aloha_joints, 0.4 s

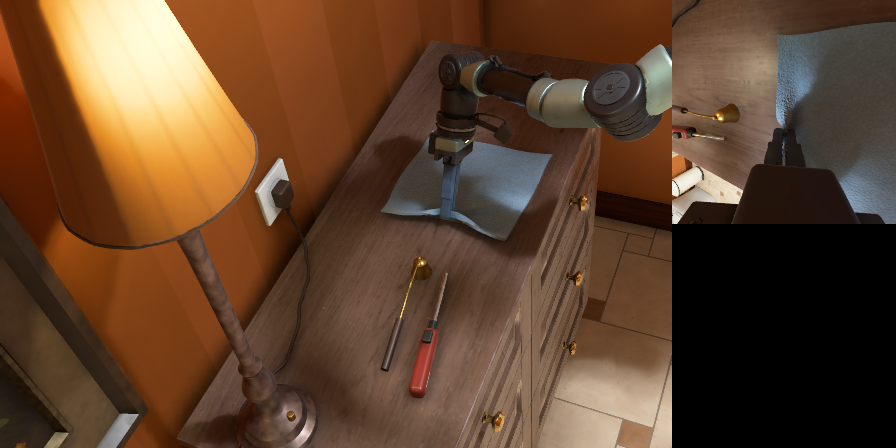R joints -41 57 89 66 -36 -90 -29, 542 140 33, 1 44 -90, -2 -90 -44, 3. Torso joints 728. Camera 129 1000 1039, 42 -55 -72, -88 -44 -18
[-0.722, 1.002, 1.550, 1.152, -0.632, -1.576, -0.500, 0.04, 0.728]

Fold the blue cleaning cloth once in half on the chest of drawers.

[-0.478, 0.991, 1.626, 0.998, -0.479, -1.693, -0.671, 0.00, 0.728]
